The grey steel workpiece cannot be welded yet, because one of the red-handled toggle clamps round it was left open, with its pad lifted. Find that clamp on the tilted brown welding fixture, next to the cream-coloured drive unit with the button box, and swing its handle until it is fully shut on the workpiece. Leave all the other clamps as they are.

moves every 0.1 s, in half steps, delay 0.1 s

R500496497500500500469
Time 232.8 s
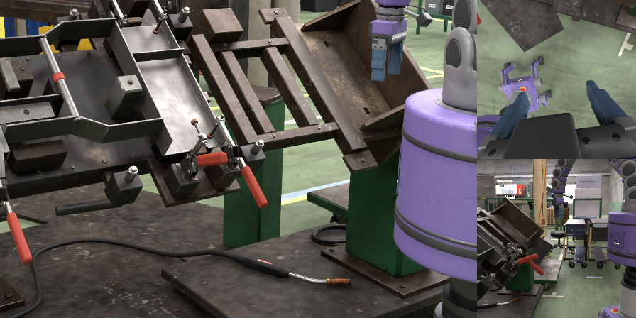C517 R588591707501600499551500586094e594479673

R488500489501502501500
R468506479503504503500
R443512465506506505500
R421514456508510510500
R412514451508512510500
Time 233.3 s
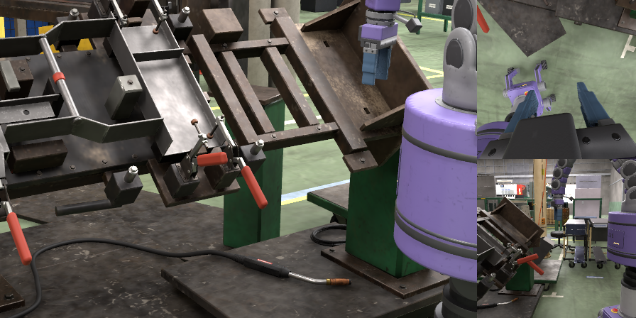C517 R579593702498600503555499584063e589479670

R411516449508512510500
R412516451508510510500
R412516451509510511500
R411516449509510511500
R408514450509512511500
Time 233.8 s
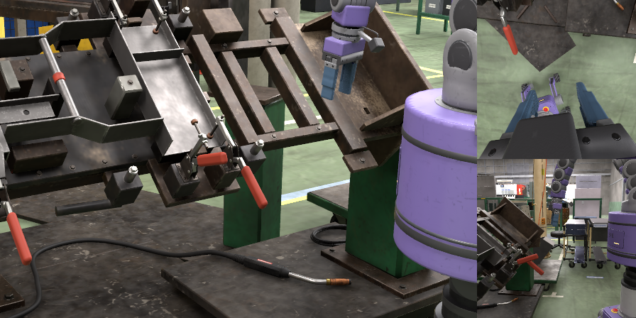C517 R555599688490599511563498577063e573481660

R410514451509512511500
R412516448508510510500
R412516451508510510500
R411516452509512511500
R410514451509510511500
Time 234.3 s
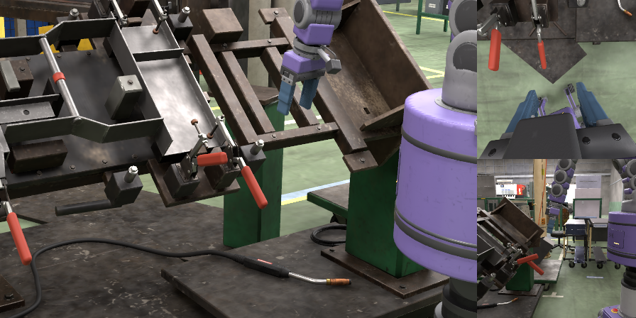C517 R531605675484597520572497570063e554486648

R408516450509510511500
R413522454509510511500
R414530458509510511500
R415540472509512511500
R420556482508512512500
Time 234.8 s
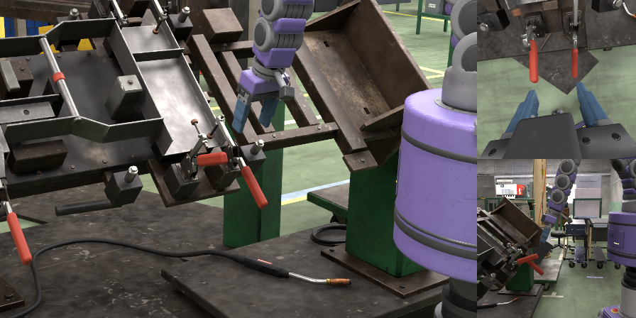C517 R507612662478593530579498562063e534495632

R437566495506508508500
R452568508
R465564515
R480558519
R487542521
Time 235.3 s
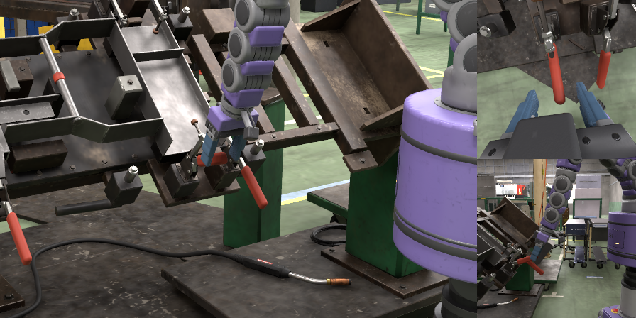C517 R493631663477591535582499557063e518514627

R494532516
R496518510
Re504506520
hold
hold
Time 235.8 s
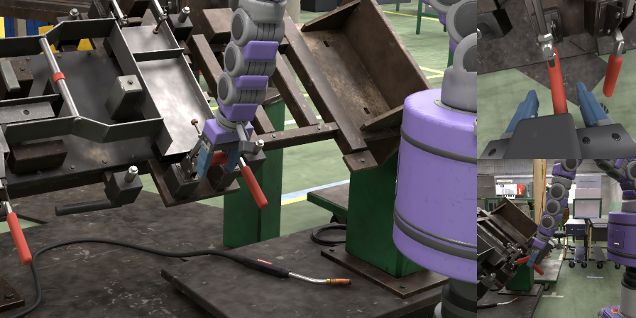C517 R491637665476591534582500558063e516522633

hold
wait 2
R504496501
hold
hold
R501496501500500500460
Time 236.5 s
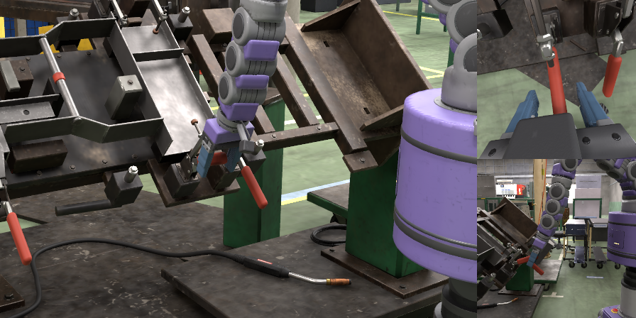C517 R491637665476591534582500558063e517522634

R503494505500500500460
R505490507500500500460
R504492504499500501460
R501496501499500501460
R500498500500500500465
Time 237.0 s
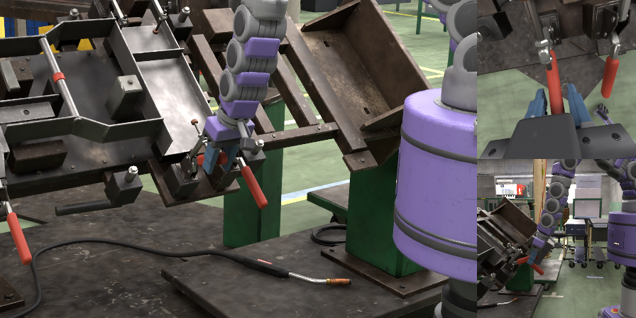C517 R491636666476591534582500558031e518521635

hold
R501496499
hold
hold
R505510494503500503500
R508528491509502505500
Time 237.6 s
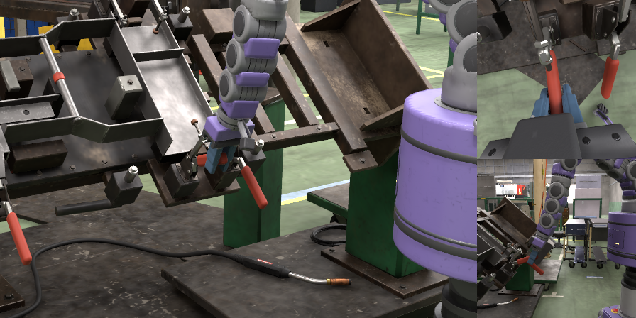C517 R491636667476591535582500558021e517521634

R512550487509502505500
R511566488509502505500
R507574495507502507500
R503570503509502505500
R498568511509502505500
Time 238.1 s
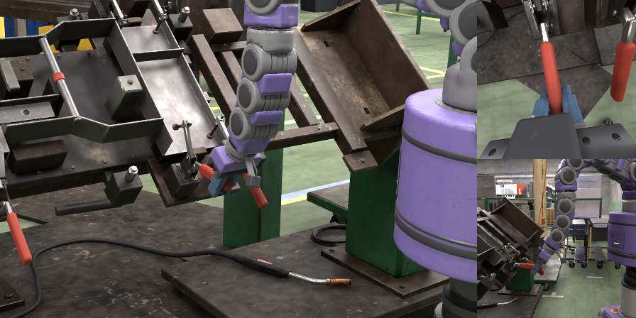C517 R492651664467582547581500558022e517537635

R492562517506502505500
R491554522506502505500
R490544523506502505500
R491532522503502503500
R494522519500502500500
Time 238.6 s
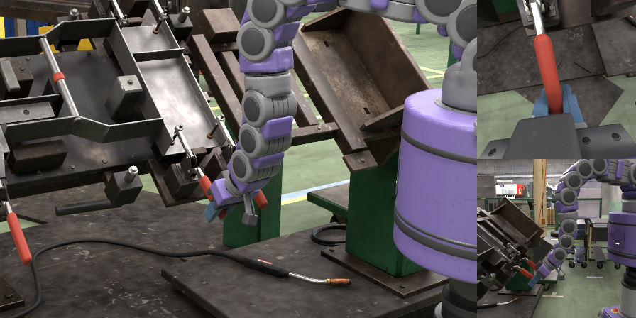C517 R490666668461574555581500558022e515558632

R496508513
hold
hold
R499502510499502499540
R499502510499502499540
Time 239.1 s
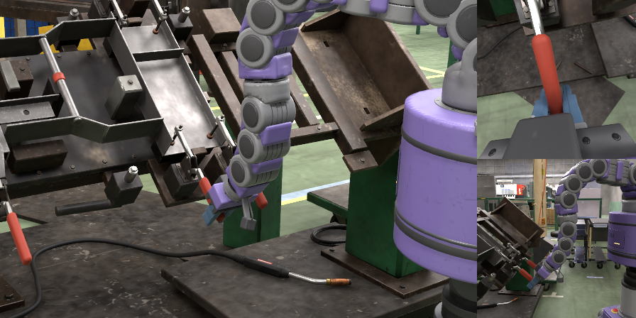C517 R489667669461574555582500558021e514561632

R500502506499500499540
R504494498499500501540
R504494496499500501540
R505492494499500499540
R509478490496500496534
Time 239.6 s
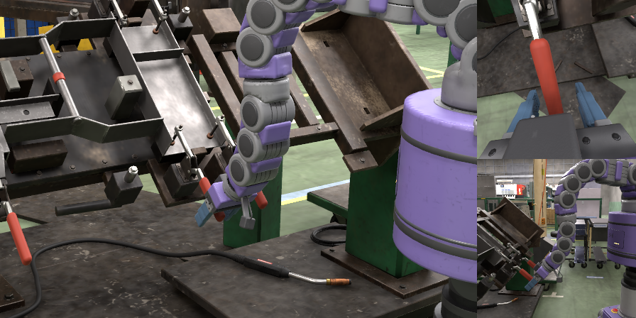C517 R489667669461574555582500558065e514561633

R513458485490500493500
R516434479488500492500
R517414475488500492500
R522412469487502491500
R520416472487502491500
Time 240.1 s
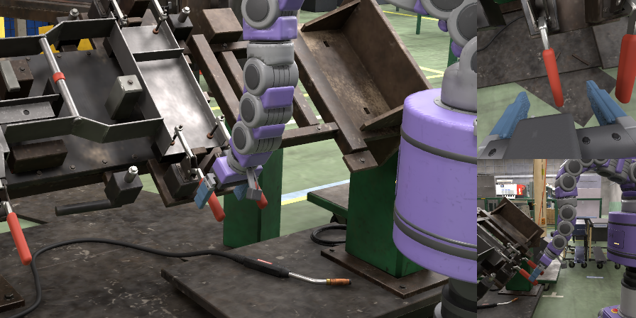C517 R493651663466581547582500558094e517543634

R515432481490500493500
R512454487491500495500
R507476495
hold
hold
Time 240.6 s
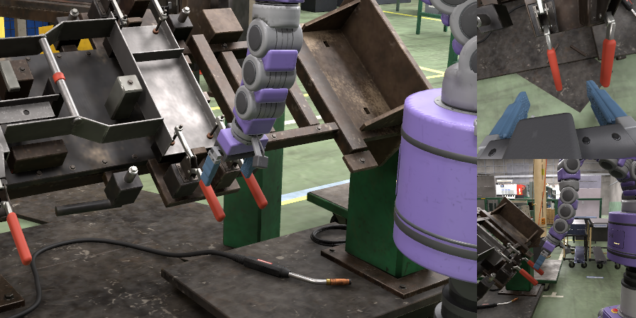C517 R496639659471586542582500557094e520525632

hold
hold
hold
hold
hold
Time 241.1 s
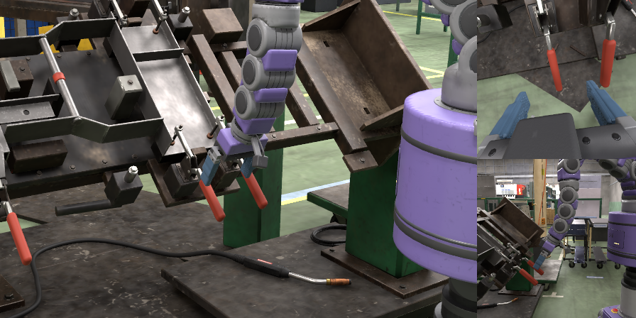C517 R496639659471586542582500557094e520525632

hold
hold
hold
hold
hold
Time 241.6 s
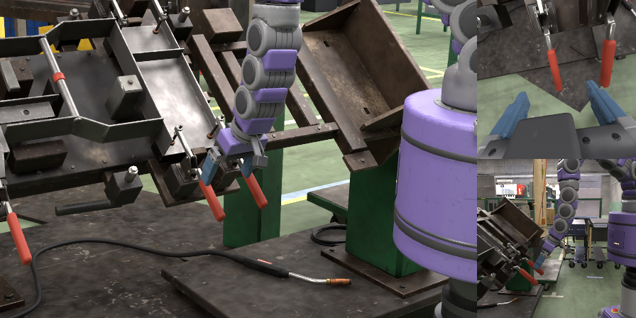C517 R496639659471586542582500557094e520525632

done
